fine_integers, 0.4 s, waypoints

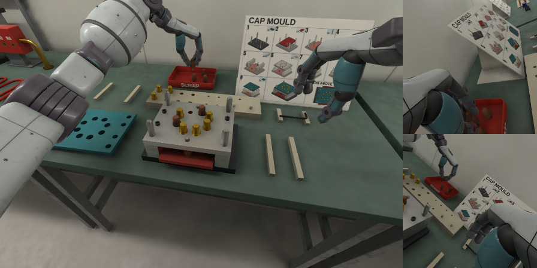R 605 -218 193, 12 2 -99, 98 15 12, 70, tips 22 13 153, 33 103 155, 9 103 154. L 1001 90 109, 4 -11 -99, -47 88 -12, 6, tips 21 -43 153, 35 -73 155, 8 -66 153. Base. Camera 260 5 413, 71 4 -70, 6 -100 0
60511,-21826,19311,19935,23239,1356,6999,2153,1295,15319,3329,10336,15463,932,10333,15416,100075,8995,10936,-7545,30296,-1866,594,2094,-4319,15282,3472,-7292,15458,822,-6614,15323,0,0,0

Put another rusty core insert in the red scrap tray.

60514,-21842,19294,19939,23249,1380,7047,2162,1261,15320,3328,10356,15464,930,10354,15419,104984,9388,8691,-8962,29666,-1738,0,2232,-5605,14922,3172,-6292,15158,811,-6326,15186,3,13,3
